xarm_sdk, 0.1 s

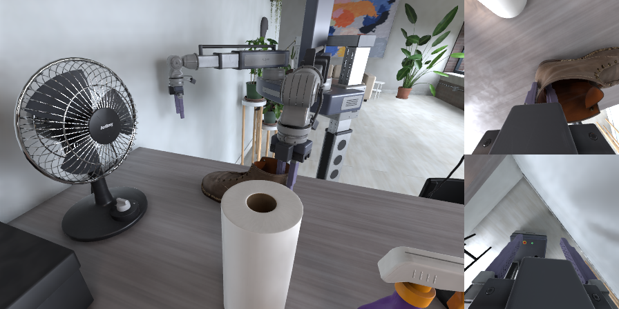R 625 -132 1013, 0 0 -100, 0 -100 0, 80. L 546 611 1013, 1 -1 -100, 40 -92 2, 16. Camera 852 955 1336, -38 -80 -46, -90 43 0
right.set_servo_cartesian([625.3, -132.4, 1013.2, 179.9, 0.0, 0.0])
right.set_gripper_position(850)
left.set_servo_cartesian([546.0, 610.8, 1012.8, 179.1, 0.0, 23.8])
left.set_gripper_position(165)

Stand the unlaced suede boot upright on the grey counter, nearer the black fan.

right.set_servo_cartesian([625.5, -132.3, 1013.4, 180.0, 0.0, 0.0])
left.set_servo_cartesian([546.4, 611.6, 1011.9, 180.0, -0.1, 23.7])
left.set_gripper_position(590)
